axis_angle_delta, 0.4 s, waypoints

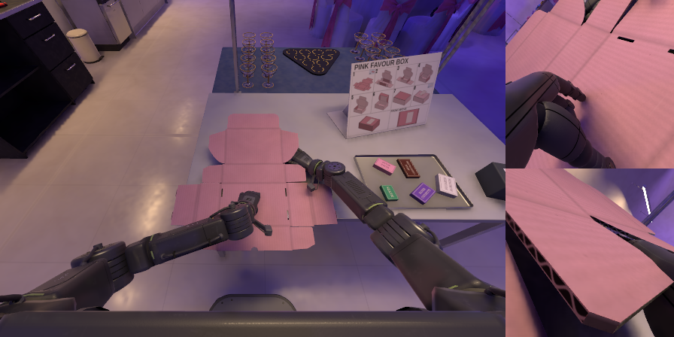R 635 -151 762, 38 35 -86, 63 58 52, 25, tips 47 87 62, 22 121 81, 3 128 85, -15 122 82, -33 103 72. L 423 -5 795, 12 -4 -99, -96 25 -13, 61, tips 13 10 103, 12 -90 103, 5 -36 63, -8 -34 55, -18 -32 50. Base. Head 0 53. Camera 126 -1 1414, 60 0 -80, 0 -100 0

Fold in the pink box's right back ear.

right position: -0.9 -0.7 3.8; rotation: -0.27 0.27 0.92 9.0; gripper: 2.5; thumb: -0.1 0.0 0.0; index: 0.0 -0.1 0.0; middle: 0.0 0.0 0.0; ring: 0.0 0.0 0.0
left position: -0.1 0.1 -1.0; rotation: 0.28 0.96 -0.06 8.3; gripper: 6.1; thumb: 0.0 0.1 0.0; index: 0.0 0.2 0.1; middle: 0.0 0.0 0.0; ring: 0.0 0.0 0.0; little: 0.0 0.0 0.0
base: 0.0 0.0 0.0
